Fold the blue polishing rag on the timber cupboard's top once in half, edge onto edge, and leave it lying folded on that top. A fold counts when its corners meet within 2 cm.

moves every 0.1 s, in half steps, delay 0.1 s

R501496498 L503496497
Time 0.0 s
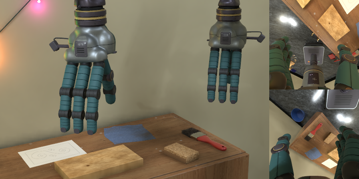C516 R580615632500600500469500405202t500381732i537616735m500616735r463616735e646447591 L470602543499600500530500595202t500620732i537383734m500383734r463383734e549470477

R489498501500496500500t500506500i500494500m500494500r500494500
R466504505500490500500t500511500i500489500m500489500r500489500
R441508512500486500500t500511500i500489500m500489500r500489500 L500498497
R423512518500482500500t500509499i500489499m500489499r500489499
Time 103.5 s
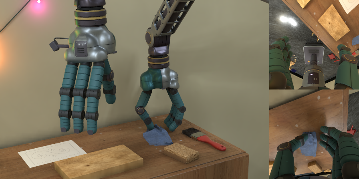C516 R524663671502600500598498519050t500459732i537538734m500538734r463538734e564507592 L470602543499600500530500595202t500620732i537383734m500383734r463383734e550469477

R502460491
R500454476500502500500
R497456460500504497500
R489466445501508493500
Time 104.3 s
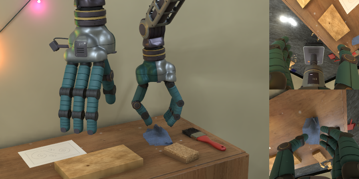C516 R521652654506600501599493510050t500460732i537538734m500538734r463538734e561496577 L470603543500600500530500595202t500620732i537383734m500383734r463383734e550469477

R497504442498508499500
R500504457
R501502466500504500500
R501500480
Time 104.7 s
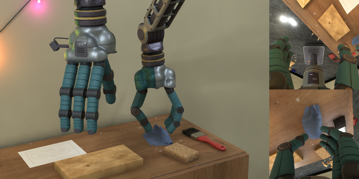C516 R520654643507600501600493505050t500460732i537538734m500538734r463538734e559494569 L470602543500600500530500595202t500620732i537383734m500383734r463383734e550469477

hold
hold
hold
hold
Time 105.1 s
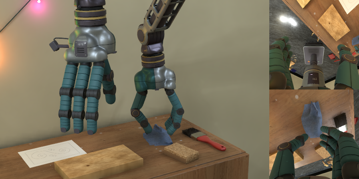C516 R520655641507600501600493504050t500460732i537538734m500538734r463538734e559494568 L470602543499600500530500595202t500620732i537383734m500383734r463383734e550469477

hold
R487494499499496504500
R473494500499490507500
R458496503498484509500
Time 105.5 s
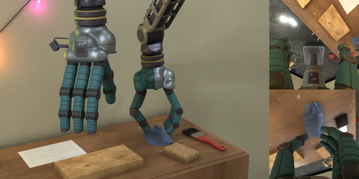C516 R518654641505600501600495506050t500460732i537538734m500538734r463538734e559494569 L470602543499600500530500595202t500620732i537383734m500383734r463383734e550469477

R446500504497480513500
R442510505497480516500
R445516505498482514500
R459518501498488511500
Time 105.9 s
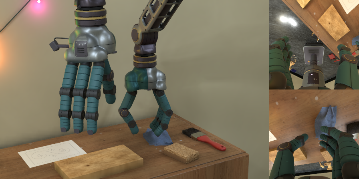C516 R506656642498600498598502520050t500460732i537538734m500538734r463538734e560496574 L470602543499600500530500595202t500620732i537383734m500383734r463383734e550469477

R474512499501492508500
R490504499
hold
R503496497500500503500
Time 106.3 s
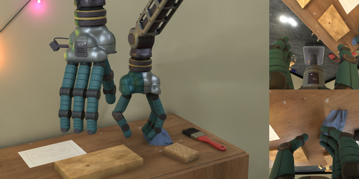C516 R501659643494600498596506526050t500460732i537538734m500538734r463538734e560499577 L470602543499600500530500595202t500620732i537383734m500383734r463383734e550469477

hold
hold
R498498499
R498504499502500501500
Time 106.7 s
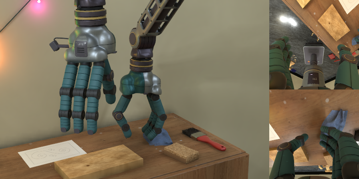C516 R501660643493600498596507526050t500460732i537538734m500538734r463538734e560499578 L470602543499600500530500595202t500620732i537383734m500383734r463383734e550469477

R498506499
R500506497
R500504497
R501504498
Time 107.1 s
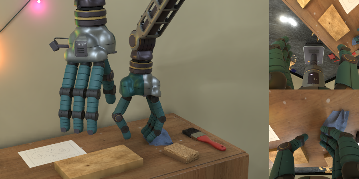C516 R500662643493600498596507526050t500460732i537538734m500538734r463538734e560500578 L470602543499600500530500595202t500620732i537383734m500383734r463383734e550469477

R501502498
R503502497
R501502496
R500502497
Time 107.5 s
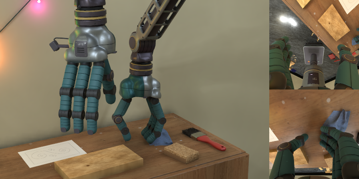C516 R501663643493600498596507526050t500460732i537538734m500538734r463538734e559501579 L470602543499600500530500595202t500620732i537383734m500383734r463383734e550469477

R501502498
R501496498
Ri500500501
hold
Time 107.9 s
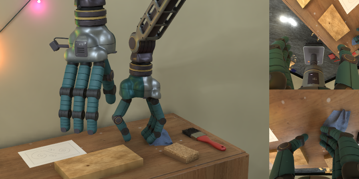C516 R500663643493600498596507526050t500460732i537538734m500538734r463538734e559502578 L470602543499600500530500595202t500620732i537383734m500383734r463383734e550469477

R503496497
hold
Ri500501500
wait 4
R501498498i500501500
hold
R500500497
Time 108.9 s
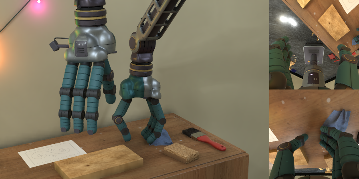C516 R501663643493600498596507526050t500460732i537537734m500538734r463538734e559501578 L470602543499600500530500595202t500620732i537383734m500383734r463383734e550469477

hold
R503498497499502502500i500502501
R507500498500504503500
R510500498500508503500
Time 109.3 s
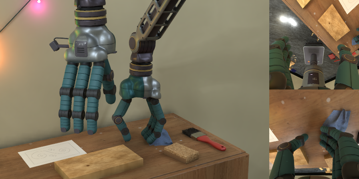C516 R501663643493600498597507525050t500460732i537537734m500538734r463538734e559502578 L470602543499600500530500595202t500620732i537383734m500383734r463383734e550469477

R514500496500510500500m500501501r500500501
R515500498500510500500
R517500496500510500500
R515502498500510500500
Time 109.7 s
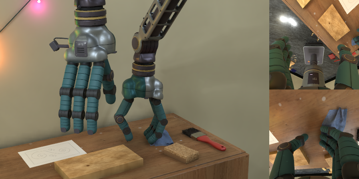C516 R503663643492600499598508518049t500460732i537537734m500537734r463536734e560500578 L470602543500600500530500595202t500620732i537383734m500383734r463383734e550469477

R515502498500508500500r500502501
R517500499498508499500m500502501
R516502500497508500500r500503501
R510502501499506502500i500502501r500503500
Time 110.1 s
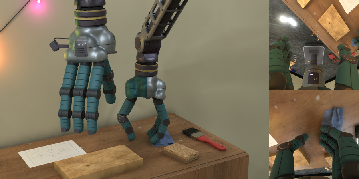C516 R505663643493600499599507512049t500460732i537538734m500537735r463536735e560499577 L470602543500600500530500595202t500620732i537383734m500383734r463383734e550469477

Rr500503500
Ri500503501r500503500
Rm500503500
hold
